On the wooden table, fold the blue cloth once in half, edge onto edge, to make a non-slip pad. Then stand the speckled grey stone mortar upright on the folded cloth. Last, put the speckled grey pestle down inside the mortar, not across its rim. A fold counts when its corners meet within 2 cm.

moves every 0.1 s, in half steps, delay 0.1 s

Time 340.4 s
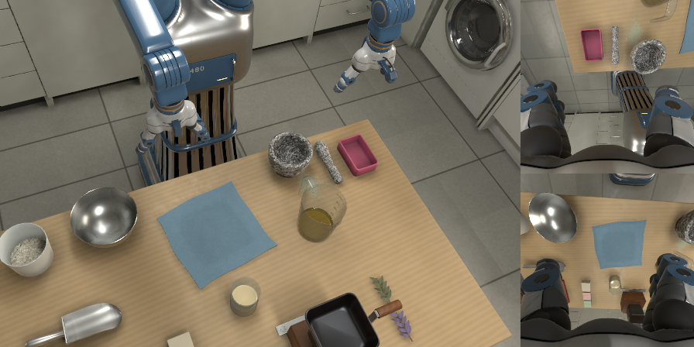C558 R472725411500600500592500540114t500428616i515570617m485570617e437657478 L586722462500600500408500460115t500572616i515429617m485429617e551655531

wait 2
R500502502 L500502500
R500514502e500514500 L500514502e500514500
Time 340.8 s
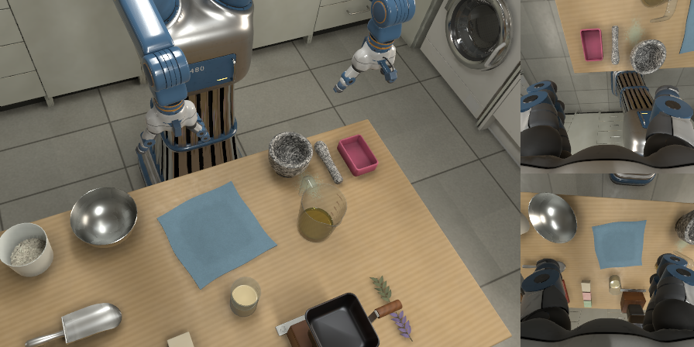C558 R472725411500600500592500540114t500428616i515570617m485570617e437657478 L586722462500600500408500460115t500572616i515429617m485429617e551655531

R498530500e500532500 L500530502e500532500
R498544500e500544500 L500544500e500542500
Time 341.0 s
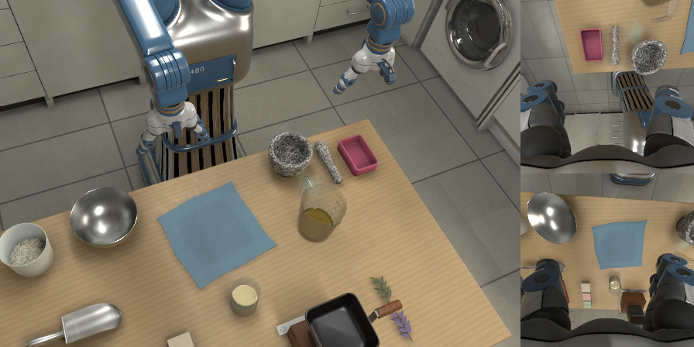C558 R472728411500600500592500540114t500428616i515570617m485570617e437658478 L586725463500600500408500460115t500572616i515429617m485429617e552657530

R500550500e500544498 L500550500e500544498
R500546502e500542500 L500546502e500542500
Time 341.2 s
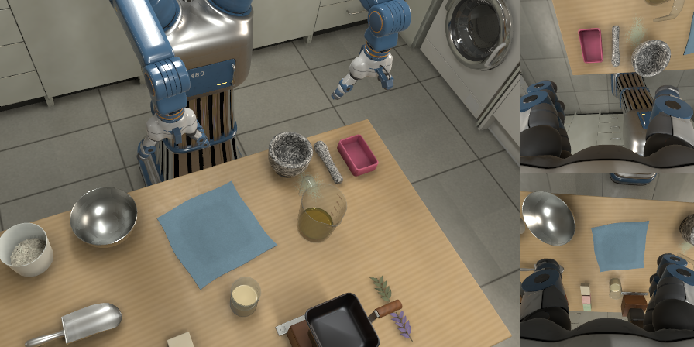C558 R472733410500600500592500540114t500428616i515570617m485570617e437663478 L587730462500600500408500460115t500572616i515429617m485429617e552661530

R500542502e500542500 L498542502e500542500
R500538502e500542500 L498538502e500542500
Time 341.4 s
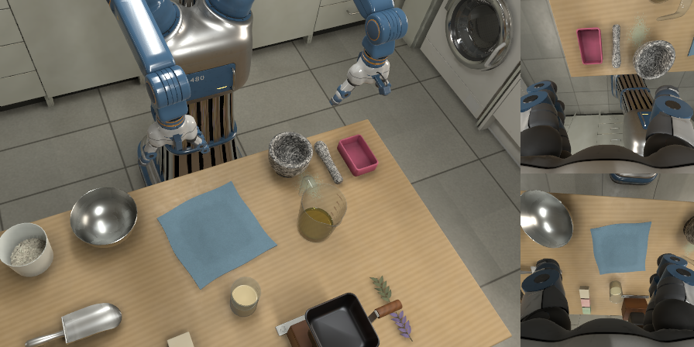C558 R472738411500600500592500540114t500428616i515570617m485570617e437668478 L587735462500600500408500460115t500572616i515429617m485429617e552666530

R500536500e500542500 L500536502e500542500
R500524500e500536502 L500524500e500536502
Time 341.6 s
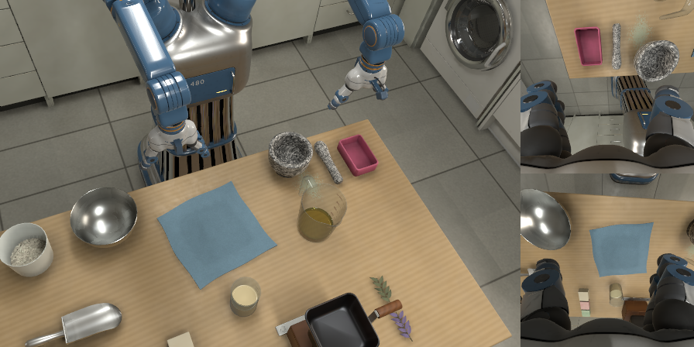C558 R472743411500600500592500540114t500428616i515570617m485570617e437673478 L586740463500600500408500460115t500572616i515429617m485429617e552671530

R500510502 L500510500
hold
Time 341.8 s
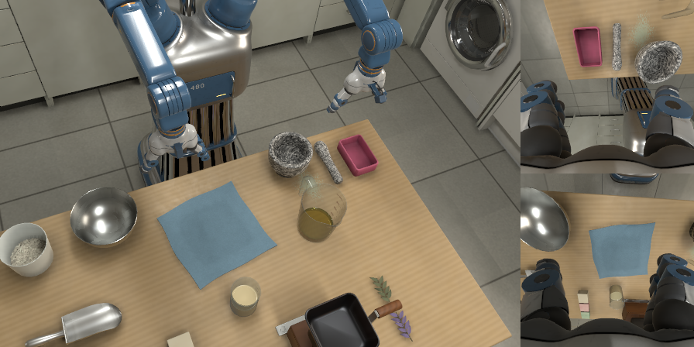C558 R472745410500600500592500540114t500428616i515570617m485570617e437677478 L586742462500600500408500460115t500572616i515429617m485429617e552675531

L500498502
hold
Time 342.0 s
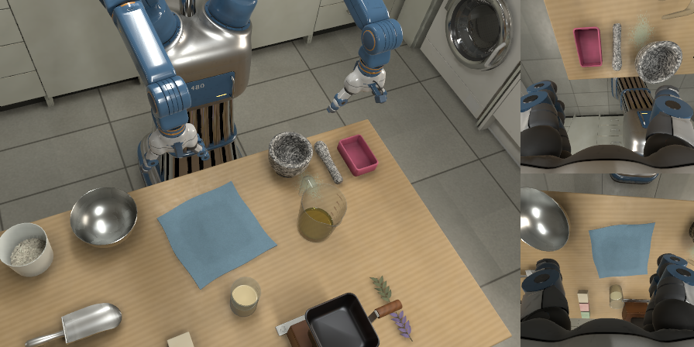C558 R472745411500600500592500540114t500428616i515570617m485570617e437677478 L586742463500600500408500460115t500572616i515429617m485429617e552675531

hold
R501506496498504500500t500502500i500497500m500497500 L489504492498504500500t500498500i500504500m500504500
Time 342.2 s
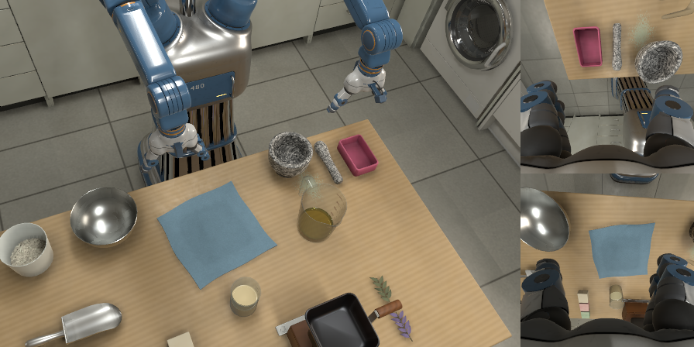C558 R472745411500600500592500540114t500428616i515570617m485570617e437677478 L586742463500600500408500460115t500572616i515429617m485429617e552675531

R500512490496510501500t500509500i500491500m500491500 L477510483496510501500t500491500i500509500m500509500
R501520484495518503500t500512500i500488500m500488500 L463518472496518501500t500488500i500512500m500512500
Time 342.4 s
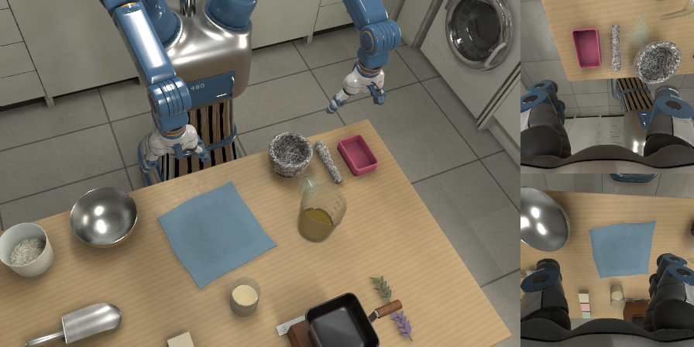C558 R472746410500600499592500538114t500429616i515569618m485569618e437677478 L585743461500600499408500462115t500571616i515431618m485431618e551675530

R503526476493524503500t500511499i500489499m500489499 L451524462494524501500t500489500i500511500m500511500
R503534472491530502500t500510499i500490499m500490499 L442528454491530502500t500489499i500511499m500511499
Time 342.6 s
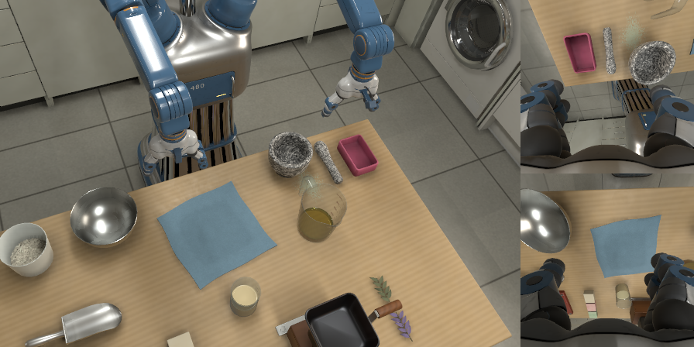C558 R472748408498600497595502531101t500437617i515561618m485561618e438678477 L580745458499600497405498469102t500563616i515439618m485439618e551676529

R504536470489532502500t500511500i500489500m500489500 L434532450489532504500t500489500i500511500m500511500
R504536470489532504500t500512500i500489500m500489500 L433532448489532502500t500489500i500511500m500511500
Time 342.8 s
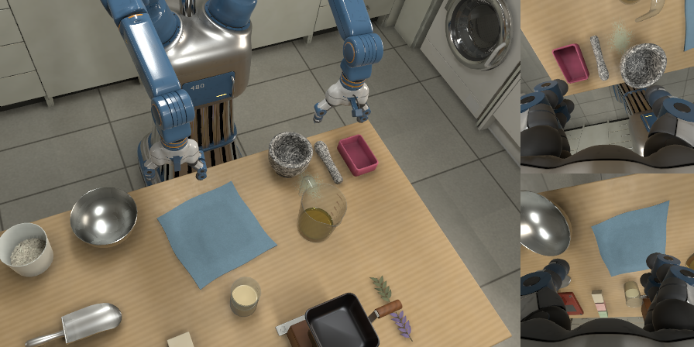C558 R472752404497600494598504519090t500442616i515556617m485556617e440681476 L574748452498600494402496481090t500557616i515445618m485445618e549676527

R504536470491532504500t500506500i500495500m500495500 L433532446489532502500t500498500i500502500m500502500
R502538470491532502500t500501500i500499500m500499500 L433532446489534502500t500490500i500508500m500508500
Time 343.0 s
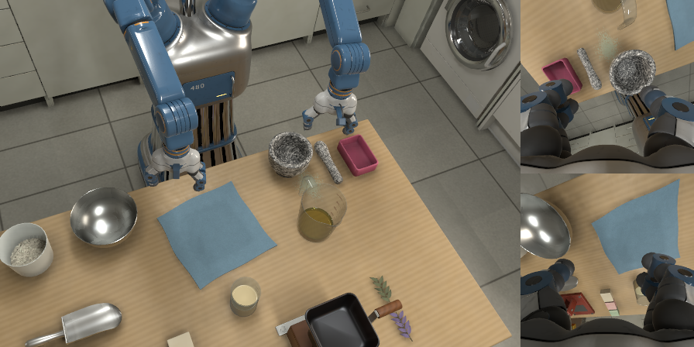C558 R473756401494599491600506506078t500449616i515550618m485550618e443683474 L566752447496599490400495493078t500551616i515450618m485450618e548678525

R504538470489532502500t500503500i500497500m500497500 L433532448489534504500t500497500i500503500m500503500
R503538472489534504500t500509500i500493500m500493500 L433530448489532504500t500494500i500505500m500505500
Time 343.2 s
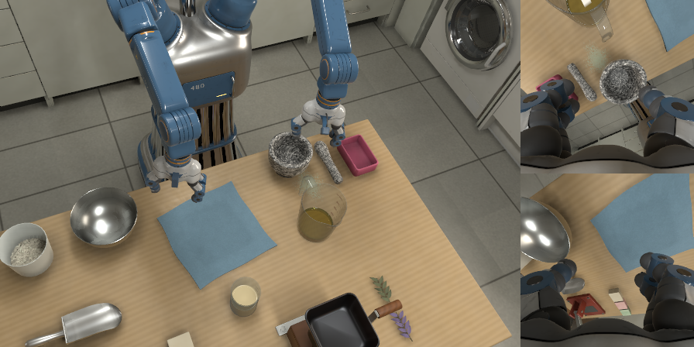C558 R473762397491599488599507490076t500450616i515549617m485549617e447688472 L557757439492599487401494510072t500548616i515453618m485453618e546682520

R503538474489534504500t500502500i500498500m500498500 L433530448489532502500t500486498i500512499m500512499
R503540474487532502500t500505500i500496500m500496500 L433532448489532502500t500500499i500501500m500501500
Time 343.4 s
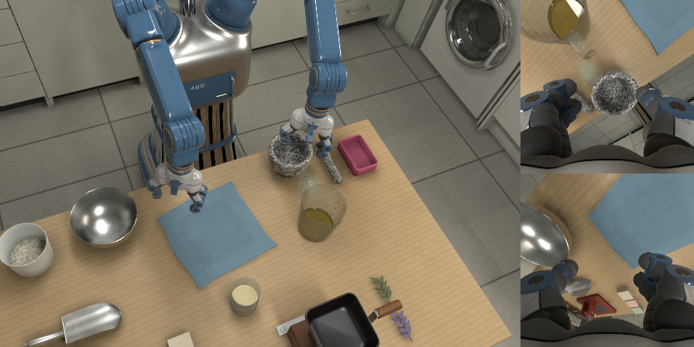C558 R474765394489598486598508480069t500454616i515546618m485546618e448690471 L551759435490598485402493519070t500547616i515454618m485454618e545683518

R503540474487532502500t500498500i500501500m500501500 L433532448489532502500t500502500
R502540478489532502500 L433532448487532502500
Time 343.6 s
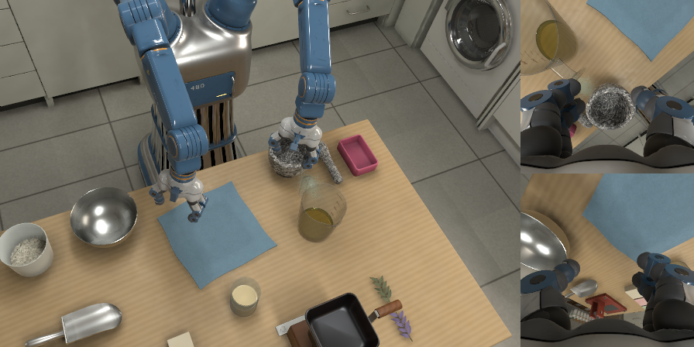C558 R474770391486598483594508468068t500455616i515545618m485545618e451694469 L543763429487598482405494532061t500542616i515459617m485459617e543687514

R504542480487532502500i500501500m500501500 L435534448487532504500i500497500m500497500
R504542480488532500500 L440536451489532504500
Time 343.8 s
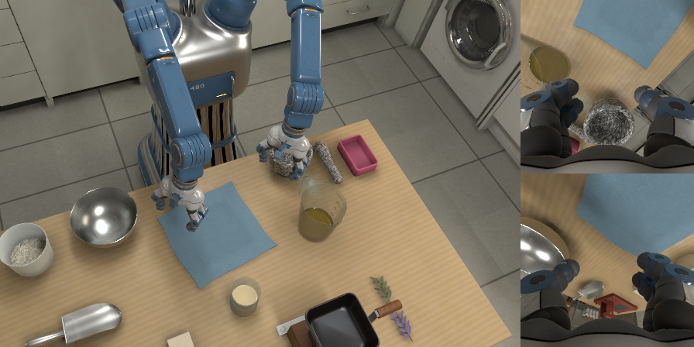C558 R474774389483597481589507456069t500454616i515545618m485545618e454699468 L536767423484597480410495544067t500546616i515456618m485456618e541691510

R502542482488532500500 L444540454489532502500
R501544484485530501500 L449548457488532500500
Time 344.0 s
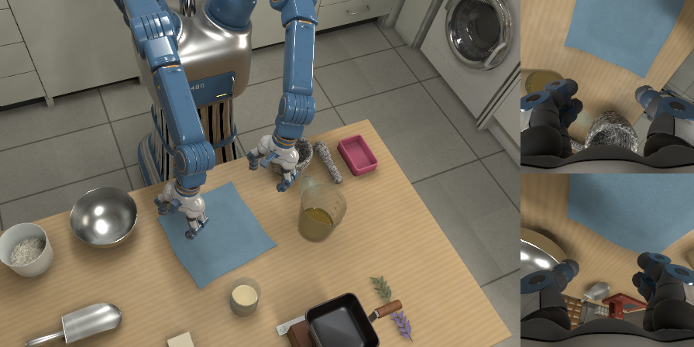C558 R475781386480595478581504442070t500453616i515546618m485546618e458705466 L528772417480595478418496557069t500546616i515455618m485455618e537700504

R503544484485530501500 L456556463486532499500
R503544486486532499500 L465562469485532501500
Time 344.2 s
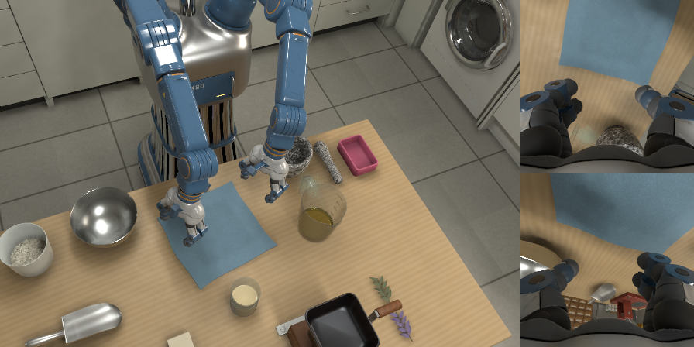C558 R475784385477594476576502435070t500453616i515546618m485546618e459707466 L524777413478595477424498565069t500546616i515455618m485455618e536704502

R502546488486532499500 L473566474485532501500
R502542490488528500500 L480566480488528500500
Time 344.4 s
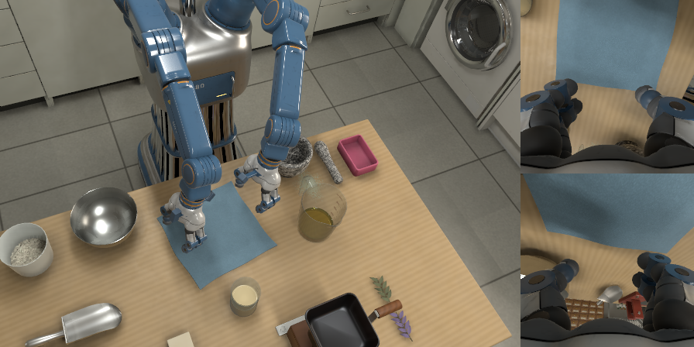C558 R475789383474593474567498426070t500453616i515546618m485546618e461713466 L520784410474593475433501574069t500546616i515455618m485455618e535711499

R500536492490524500500 L487562485488522500500
R499526496492516500500 L492546490490516500500
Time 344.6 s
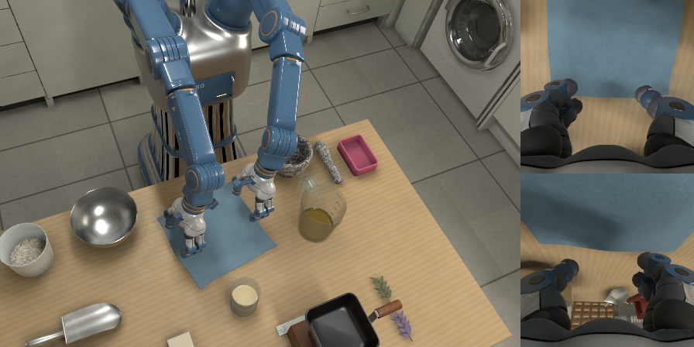C558 R475794382472592473559495420070t500453616i515546618m485546618e463718465 L518791408472592473441505580069t500546616i515455618m485455618e534718497

R500516498494510499500 L497530495494512499500
R502506500 L500514498
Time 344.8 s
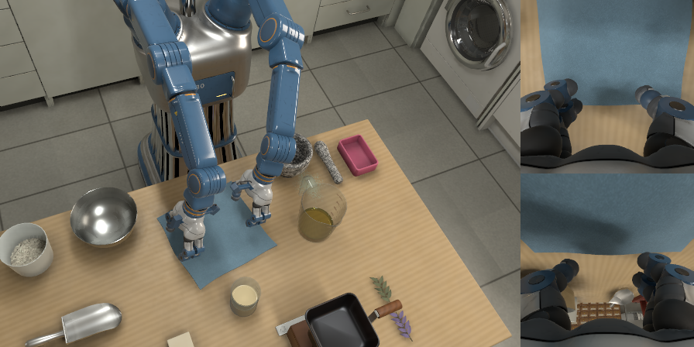C558 R475797381470591472555493417070t500453616i515546618m485546618e464722465 L518796407470591472445508583069t500547616i515455618m485455618e534723496

hold
hold
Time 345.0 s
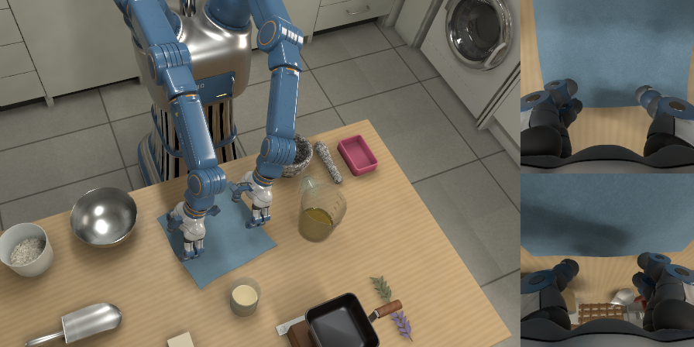C558 R475797381470591472554492416070t500453616i515546618m485546618e465723465 L518797407470591472447508584069t500547616i515455618m485455618e533725496

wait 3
L498498502
R500498502
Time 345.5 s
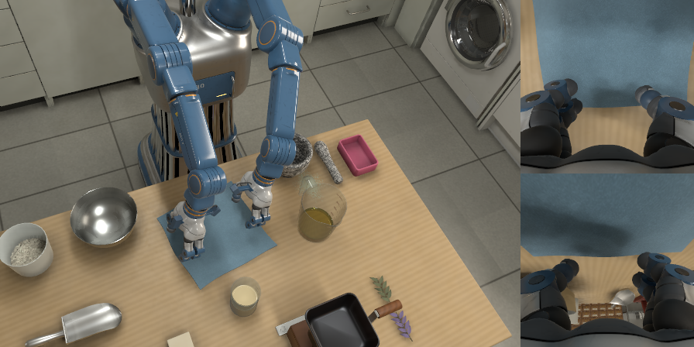C558 R475797381470591472554492416070t500453616i515546618m485546618e465723465 L517797407470591472446508584069t500547616i515455618m485455618e534725496

L500498502
hold
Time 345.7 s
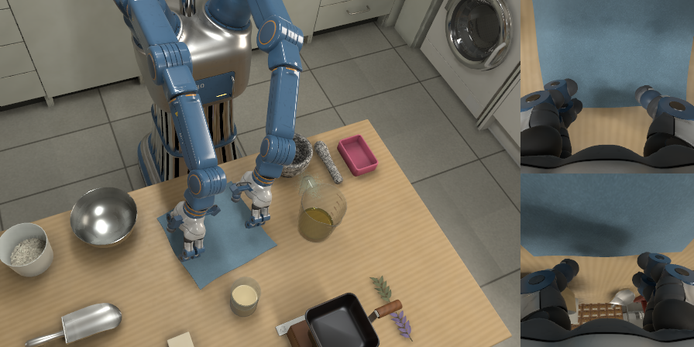C558 R475797381470591472554492416070t500453616i515546618m485546618e465723465 L517797407470591472446508584069t500547616i515455618m485455618e534725496

hold
L500500500
R500510500500502500500 L500512500
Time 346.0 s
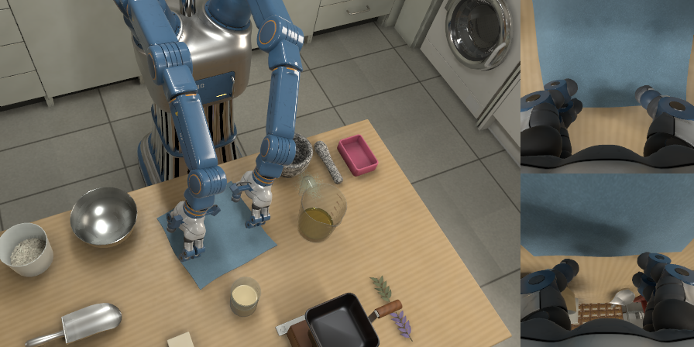C558 R476797381470591472554492416070t500453616i515546618m485546618e465723465 L518797407470591472446508584069t500547616i515455618m485455618e534724496

R500522500 L500522502
R500524502 L500524502498500500500
